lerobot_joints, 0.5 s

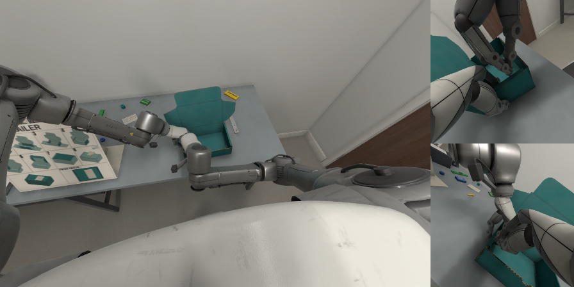R joints 26 20 -72 120 -17 -91 72, 479 28 92, 22 5 -97, 96 15 23, 0, tips 19 54 132, 28 58 136, 5 48 132, -11 55 131. L joints 84 38 -130 99 29 6 42, 541 48 29, 0 0 -100, 0 100 0, 6, tips 17 -42 133, 25 -63 136, 7 -65 135, -11 -66 131. Torso joints 818. Base. Head -13 58. Camera 119 -16 683, 52 -12 -85, -23 -97 0
{"right_j1.pos": 26.3, "right_j2.pos": 19.6, "right_j3.pos": -71.9, "right_j4.pos": 119.6, "right_j5.pos": -17.1, "right_j6.pos": -90.6, "right_j7.pos": 72.4, "right_grip.pos": 0, "right_thumb_x.pos": 19.3, "right_thumb_y.pos": 53.8, "right_thumb_z.pos": 131.6, "right_index_x.pos": 27.9, "right_index_y.pos": 57.9, "right_index_z.pos": 136.2, "right_middle_x.pos": 5.5, "right_middle_y.pos": 48.1, "right_middle_z.pos": 131.6, "right_ring_x.pos": -11.2, "right_ring_y.pos": 55.2, "right_ring_z.pos": 131.4, "left_j1.pos": 84.4, "left_j2.pos": 38.5, "left_j3.pos": -129.6, "left_j4.pos": 98.8, "left_j5.pos": 29.4, "left_j6.pos": 6.0, "left_j7.pos": 42.5, "left_grip.pos": 6, "left_thumb_x.pos": 17.2, "left_thumb_y.pos": -42.0, "left_thumb_z.pos": 133.1, "left_index_x.pos": 25.4, "left_index_y.pos": -63.4, "left_index_z.pos": 135.5, "left_middle_x.pos": 6.7, "left_middle_y.pos": -64.8, "left_middle_z.pos": 135.0, "left_ring_x.pos": -11.3, "left_ring_y.pos": -65.6, "left_ring_z.pos": 130.6, "t1.pos": 818.4, "forward.pos": 0.0, "left.pos": 0.0, "turn_left.pos": 0.0, "pan.pos": -13.4, "tilt.pos": 57.7}

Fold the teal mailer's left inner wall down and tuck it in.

{"right_j1.pos": 26.1, "right_j2.pos": 19.5, "right_j3.pos": -72.3, "right_j4.pos": 117.9, "right_j5.pos": -16.5, "right_j6.pos": -90.0, "right_j7.pos": 72.4, "right_grip.pos": 0, "right_thumb_x.pos": 21.3, "right_thumb_y.pos": 74.3, "right_thumb_z.pos": 120.7, "right_index_x.pos": 21.3, "right_index_y.pos": 38.7, "right_index_z.pos": 127.6, "right_middle_x.pos": 5.5, "right_middle_y.pos": 46.0, "right_middle_z.pos": 130.6, "right_ring_x.pos": -11.3, "right_ring_y.pos": 55.1, "right_ring_z.pos": 131.4, "left_j1.pos": 84.6, "left_j2.pos": 38.4, "left_j3.pos": -129.9, "left_j4.pos": 98.6, "left_j5.pos": 29.5, "left_j6.pos": 6.4, "left_j7.pos": 42.6, "left_grip.pos": 0, "left_thumb_x.pos": 12.3, "left_thumb_y.pos": -49.9, "left_thumb_z.pos": 130.4, "left_index_x.pos": 24.4, "left_index_y.pos": -56.8, "left_index_z.pos": 133.3, "left_middle_x.pos": 6.8, "left_middle_y.pos": -63.1, "left_middle_z.pos": 134.1, "left_ring_x.pos": -11.4, "left_ring_y.pos": -65.2, "left_ring_z.pos": 130.4, "t1.pos": 816.8, "forward.pos": 0.0, "left.pos": 0.0, "turn_left.pos": 0.0, "pan.pos": -13.4, "tilt.pos": 57.7}
